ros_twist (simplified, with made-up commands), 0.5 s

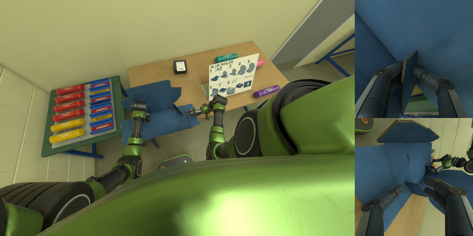R 437 -237 72, 16 89 -43, -1 44 90, 40, tips 0 -29 146, 12 28 146, -12 28 146. L 524 105 33, 33 -17 -93, -62 70 -35, 0, tips 0 4 141, 12 -9 145, -12 -9 144. Base. Camera 87 -19 893, 39 -12 -91, -30 -95 0

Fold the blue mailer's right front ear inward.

right_twist: {linear: {x: -0.183, y: 0.009, z: -0.007}, angular: {x: 0.02, y: 0.08, z: -0.03}}
right_gripper: {position: 0.041}
right_thumb: {thumb_x: 0.000, thumb_y: 0.000, thumb_z: 0.000}
right_index: {index_x: 0.000, index_y: 0.000, index_z: 0.000}
right_middle: {middle_x: 0.000, middle_y: 0.000, middle_z: 0.000}
left_twist: {linear: {x: 0.000, y: 0.000, z: -0.005}, angular: {x: 0.00, y: 0.00, z: 0.00}}
left_gripper: {position: 0.000}
left_thumb: {thumb_x: 0.000, thumb_y: 0.002, thumb_z: 0.002}
left_index: {index_x: 0.000, index_y: 0.001, index_z: -0.003}
left_middle: {middle_x: 0.000, middle_y: 0.000, middle_z: 0.000}
cmd_vel: {linear: {x: 0.000, y: 0.000}, angular: {z: 0.000}}
